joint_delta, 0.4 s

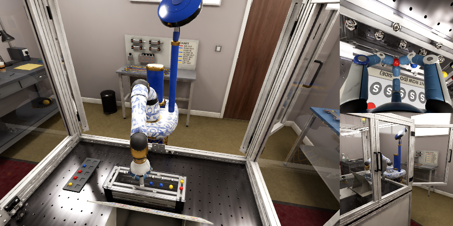R joints 2 49 14 67 -11 66 -66, 639 59 953, -1 0 -100, 21 98 0, 13, tips 0 -15 132, 13 7 132, -12 7 131. Torso joints 554. Base. Camera 1169 209 1682, -85 -5 -52, -9 100 5

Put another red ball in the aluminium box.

R500508499510499479501487t500504498i495497497m504497497 B500500500
